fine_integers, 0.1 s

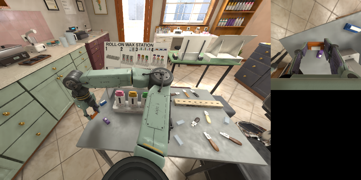R 566 257 72, 0 0 -100, 92 -40 0, 49. Base. Camera 241 0 537, 76 0 -65, 0 -100 0
56605,25684,7210,26215,17257,-27,4939,0,0,0

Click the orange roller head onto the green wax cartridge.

56987,22565,9111,27004,16054,18,3967,-3,2,-2
